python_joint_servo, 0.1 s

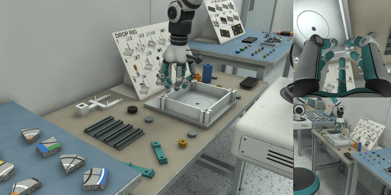R joints 15 19 121 1 39 -38, 495 -114 117, 3 0 -100, 93 37 2, 44, tips 0 -30 146, 29 -9 146, 17 24 146, -17 24 146, -28 -9 146. Torso joints 626. Base. Camera 36 642 471, 56 -71 -42, -79 -62 0
arm.servo_j([0.264, 0.333, 2.108, 0.016, 0.676, -0.658])
arm.gripper.move(0.044)
arm.move_thumb(0.000, -0.030, 0.146)
arm.move_index(0.029, -0.009, 0.146)
arm.move_middle(0.017, 0.024, 0.146)
arm.move_ring(-0.017, 0.024, 0.146)
arm.move_little(-0.028, -0.009, 0.146)
torso.move(0.626)
base.move(0.000, 0.000, 0.000)

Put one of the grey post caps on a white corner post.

arm.servo_j([0.185, 0.337, 2.110, 0.004, 0.688, -0.719])
arm.gripper.move(0.045)
arm.move_thumb(0.000, -0.031, 0.146)
arm.move_middle(0.018, 0.024, 0.146)
arm.move_ring(-0.018, 0.025, 0.146)
arm.move_little(-0.029, -0.009, 0.146)
